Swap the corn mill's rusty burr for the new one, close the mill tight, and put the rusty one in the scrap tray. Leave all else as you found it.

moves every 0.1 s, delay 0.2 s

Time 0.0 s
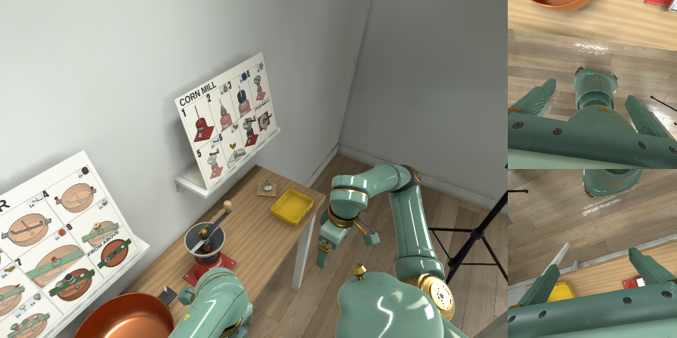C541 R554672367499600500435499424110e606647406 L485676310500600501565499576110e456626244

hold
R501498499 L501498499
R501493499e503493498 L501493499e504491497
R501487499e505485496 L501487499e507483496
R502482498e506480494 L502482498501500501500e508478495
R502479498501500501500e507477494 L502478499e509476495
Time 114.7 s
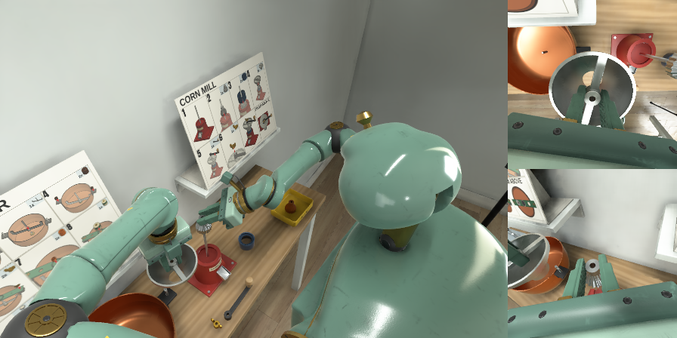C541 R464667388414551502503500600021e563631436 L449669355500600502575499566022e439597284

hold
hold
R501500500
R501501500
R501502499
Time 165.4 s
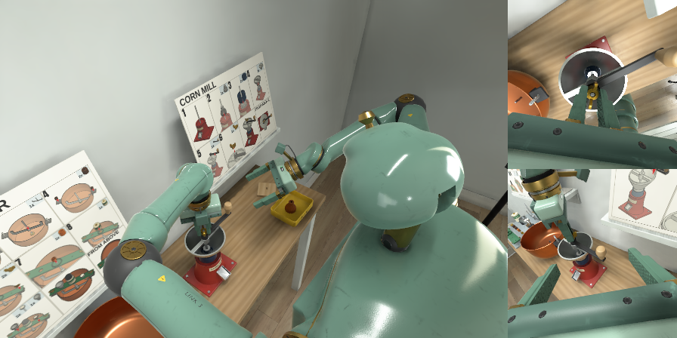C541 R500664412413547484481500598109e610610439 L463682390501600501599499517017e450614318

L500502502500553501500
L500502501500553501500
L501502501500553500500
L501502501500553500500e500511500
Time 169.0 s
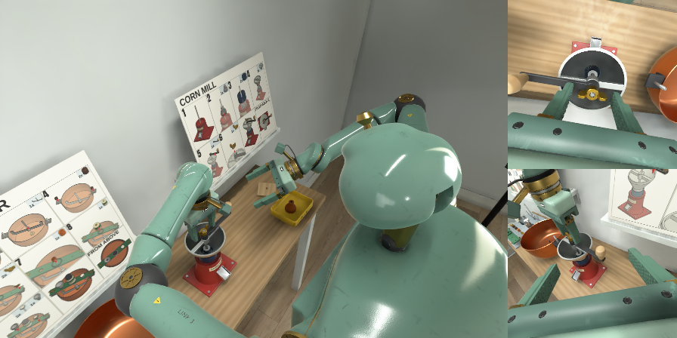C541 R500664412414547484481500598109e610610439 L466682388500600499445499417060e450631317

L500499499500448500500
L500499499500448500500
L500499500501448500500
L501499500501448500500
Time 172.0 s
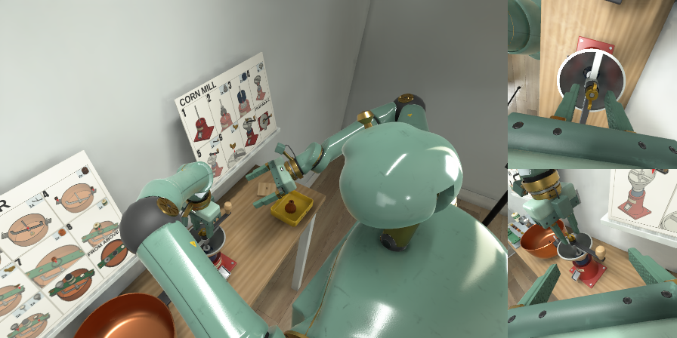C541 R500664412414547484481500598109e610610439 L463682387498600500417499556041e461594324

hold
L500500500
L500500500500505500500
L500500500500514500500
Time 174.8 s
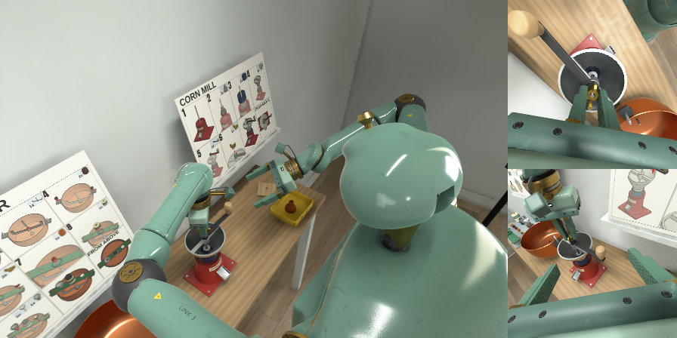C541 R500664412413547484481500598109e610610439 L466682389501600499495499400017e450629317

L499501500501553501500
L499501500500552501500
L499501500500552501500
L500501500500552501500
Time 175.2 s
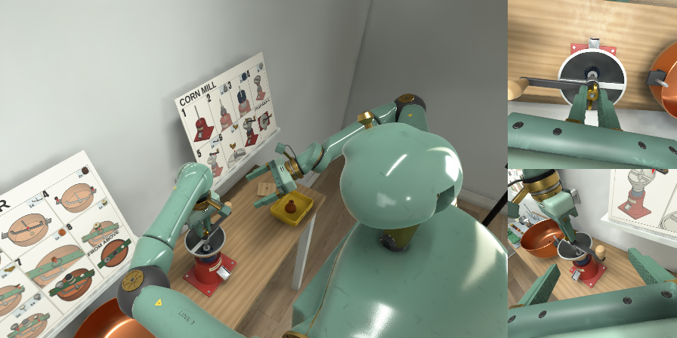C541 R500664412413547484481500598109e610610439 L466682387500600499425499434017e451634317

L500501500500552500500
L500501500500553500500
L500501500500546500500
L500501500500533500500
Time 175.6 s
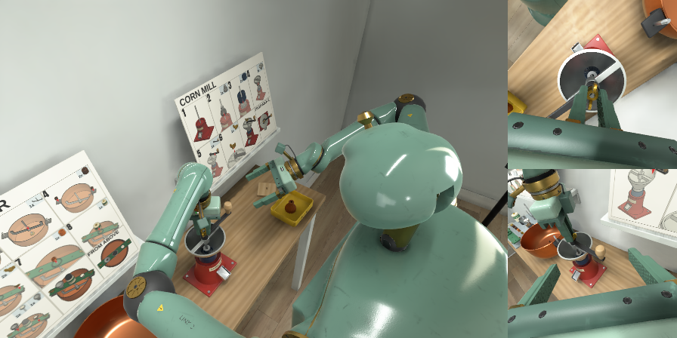C541 R500664412414547484481500598109e610610439 L464682386499600499400499506017e452639318

L500501500500520500500
hold
L500501500500502500500
hold
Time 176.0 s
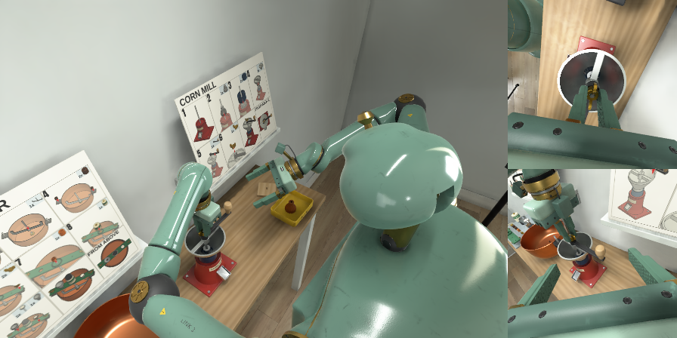C541 R500664412413547484481500598109e610610439 L463682387499600500417499555017e453642318

hold
L501502500500499500540
L501503500500498500540
L502502500501491500524
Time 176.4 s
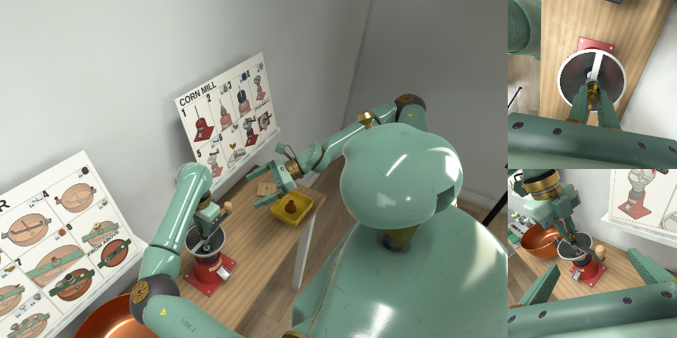C541 R500664412413547484481500598109e610610439 L463682387499600500418499557017e454642318

L502499500501480500500
L501498500500466500500
L500499500500454500500
L500499500500448500500
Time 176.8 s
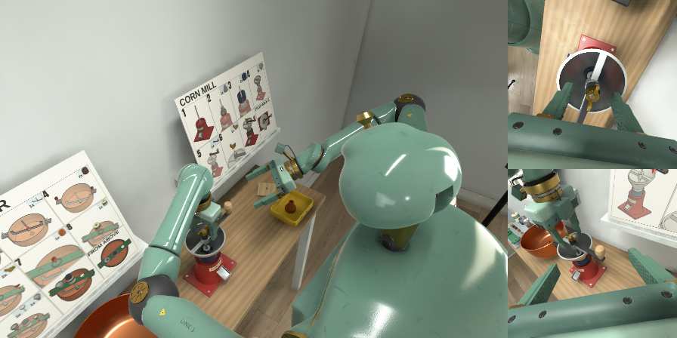C541 R500664412414547484481500598109e610610439 L464683387499600501410498544060e453642318

L500499499500448500500
L501499499500448500500
L501499500501448500500
L500499500501448500500
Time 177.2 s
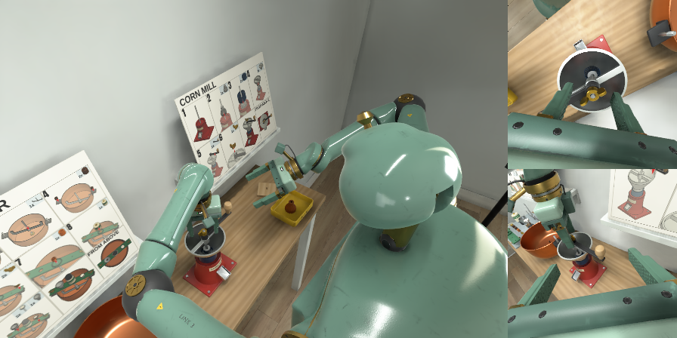C541 R500664412414547484481500598109e610610439 L465683387498600499404498472060e451637318

L500499499500448499500
L500499499500448499500
L501500500500448500500
L501499500500447500500
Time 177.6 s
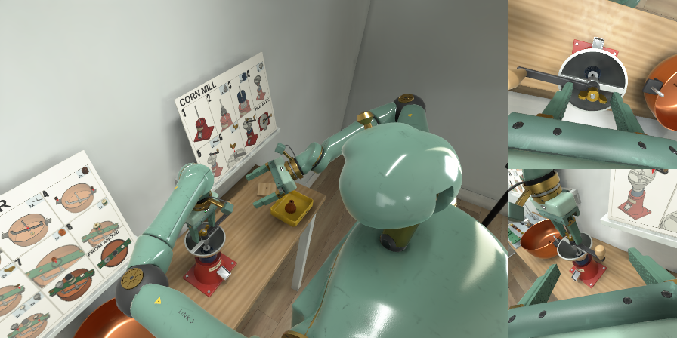C541 R500664412414547484481500598109e610610439 L466683388500600499453499412060e450631317

L501499500501448500500
L500500499500448500500
L500500499500448499500
L500499500500448500500
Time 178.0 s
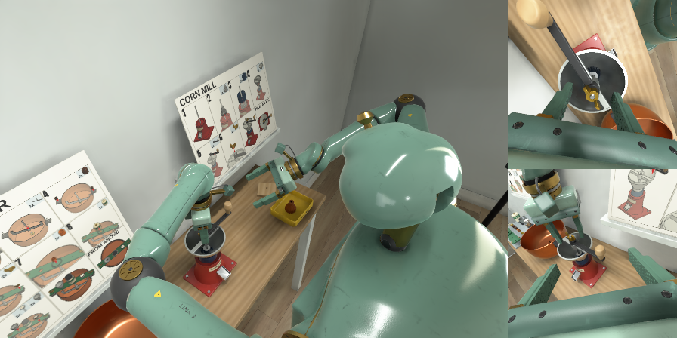C541 R500664412413547484481500598109e610610439 L466683390500600500530500405060e450626317

L500499500500448500500
L500499500501448500500
L500499499501448500500
L500499499500448499500
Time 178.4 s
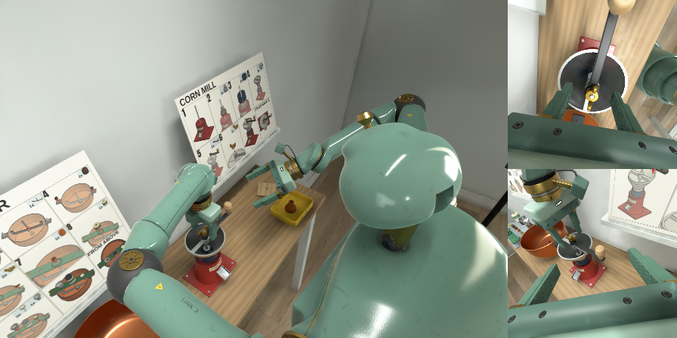C541 R500664412413547484481500598109e610610439 L465683391501600500589500454060e450620318

L501499500500448499500
L501500500500448500500
L500500499500447500500
L500499499501448499500
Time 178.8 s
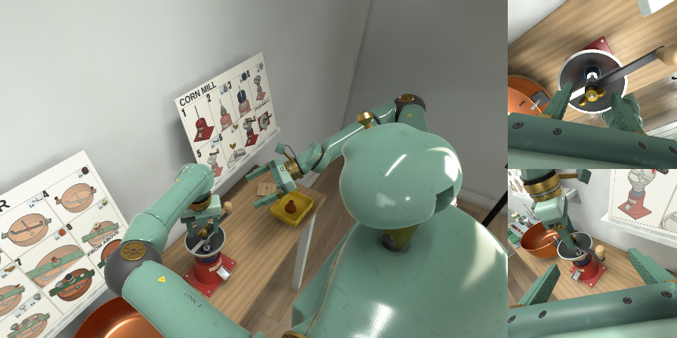C541 R500664412414547484481500598109e610610439 L463683390500600501595499531060e450615319

L500499499501448500500
L500499499500448500500
L500499500500448500500e508483506
L500499500500448499500
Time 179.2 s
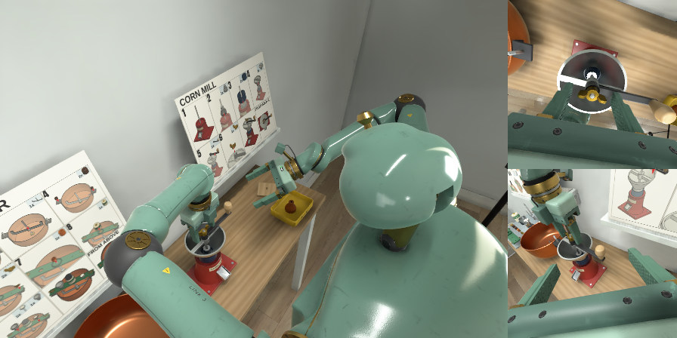C541 R500664412414547484481500598109e610610439 L462683389499600502544499590060e452609320

L501499500501448499500
L501499500501448500500
L500499499500450500480
L500499499500461500500e510486506
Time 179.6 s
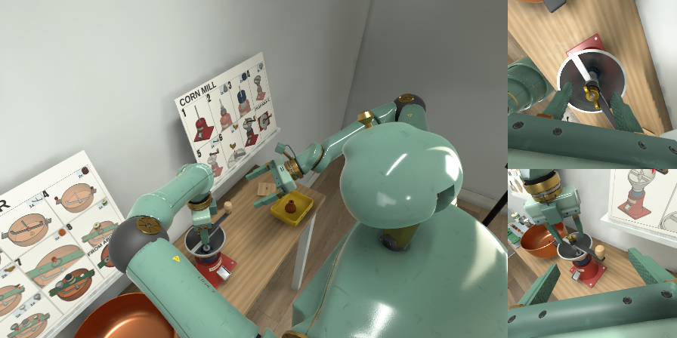C541 R500664412413547484481500598109e610610439 L463683388499600501467498594060e455602322

L501500500500474500500e515483508
L500500500500486500500
hold
hold
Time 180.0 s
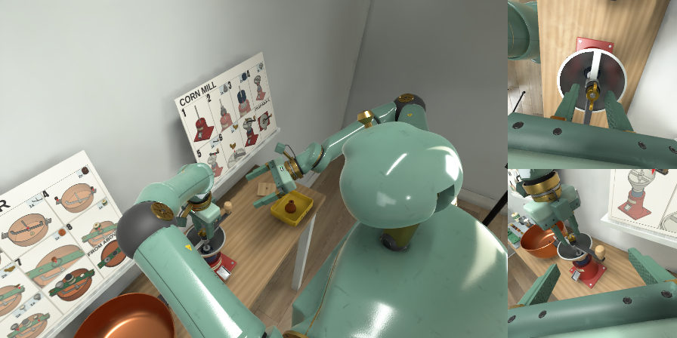C541 R500664412413547484481500598109e610610439 L463683387498600501420498560040e460596324

L501499499500501500460
hold
hold
hold
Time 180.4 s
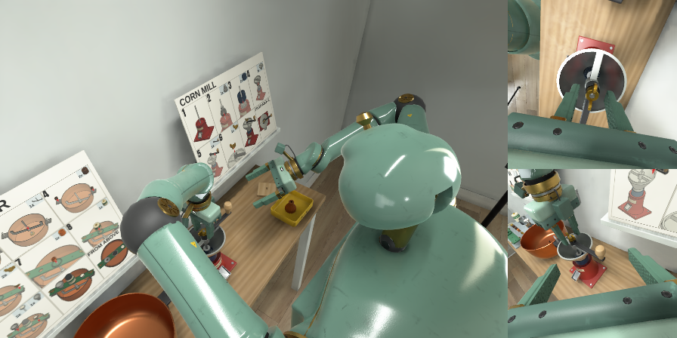C541 R500664412414547484481500598109e610610439 L463683387498600500417499556027e461595325

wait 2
L500500500500509500500
L500500500500521500500
L500500499500535500500e493507496
L500500499500546500500
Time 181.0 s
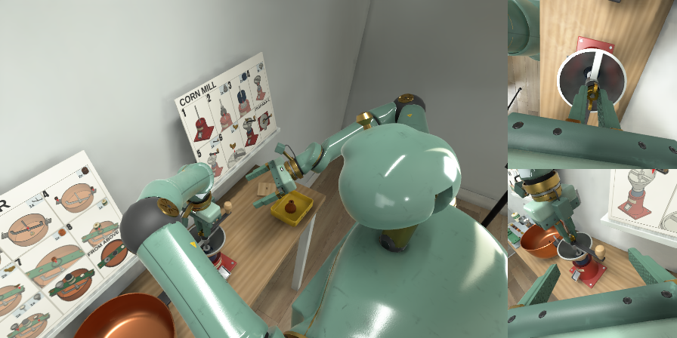C541 R500664412414547484481500598109e610610439 L463683387498600500421498561017e460595324

L501500499500551500500e486519493
L501500500500552500500
L501500500500553500500
L501500500500553500500
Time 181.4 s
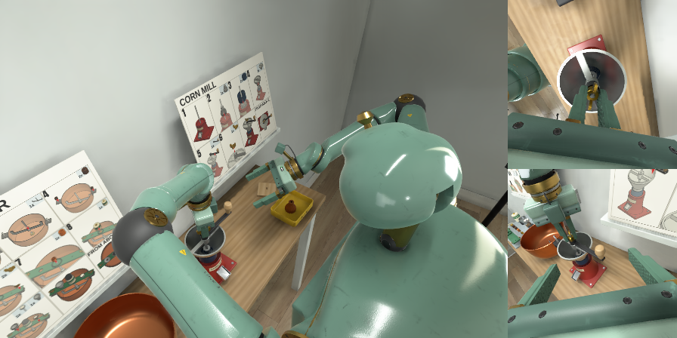C541 R500664412414547484481500598109e610610439 L463683388499600501472498596017e456600322

L501500500500552500500
L501500500500552500500
L501500500500553500500
L501500500500553501500
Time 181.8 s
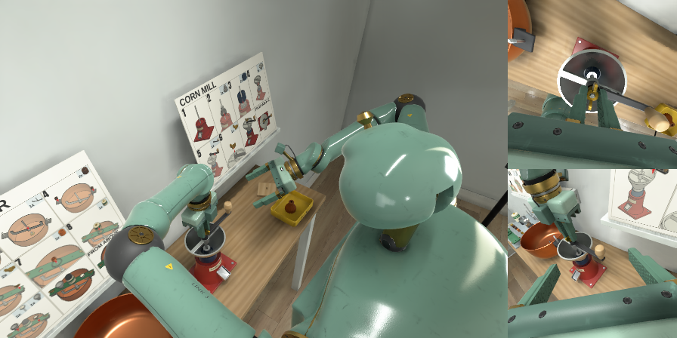C541 R500664412414547484481500598109e610610439 L462683389500600502549499587017e452608320

L501500500500552501500
L501500500500552501500
L501500500500553501500
L501500500500553501500
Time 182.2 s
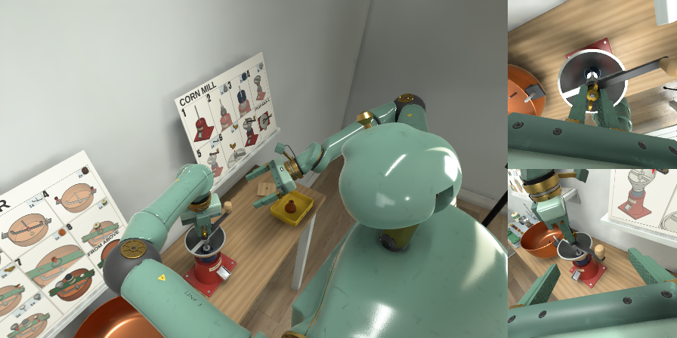C541 R500664412414547484481500598109e610610439 L463683390501600501597499526017e450615318

L501500500500553501500
L501500500500553501500
L501500500500552501500
L501500500500552501500
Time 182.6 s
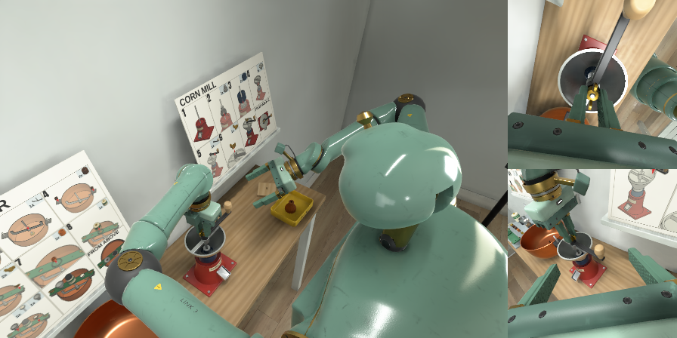C541 R500664412414547484481500598109e610610439 L465683390501600500586499449017e449621318

L501500500500553501500
L501500500500553501500
L501500500500553501500
L501500500500550501500
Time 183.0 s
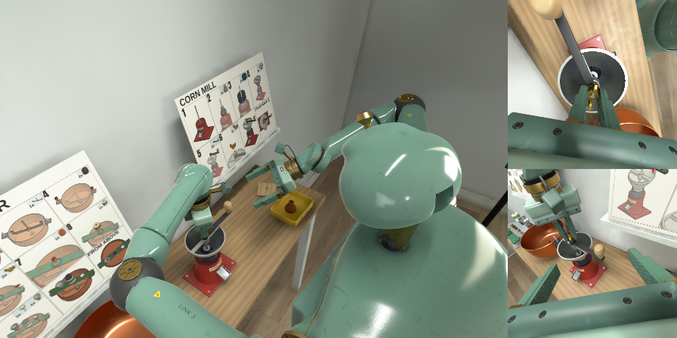C541 R500664412414547484481500598109e610610439 L466683389501600499524499403017e450627317

L501500500500540501500
L501500500500527500500
L501500500500514500500
hold
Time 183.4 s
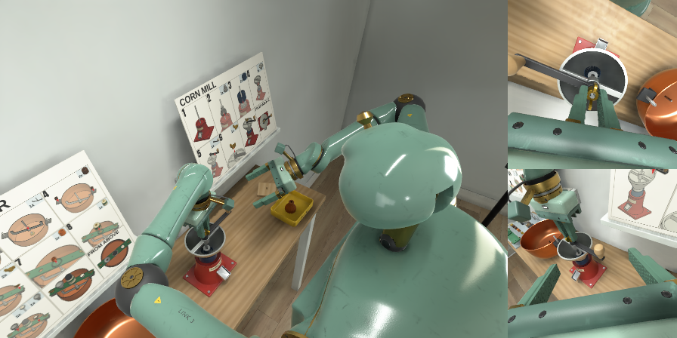C541 R500664412414547484481500598109e610610439 L466683388500600499454499411017e450632317

hold
L501500500500506500500
L501500500500514500500
L501500499500525500500
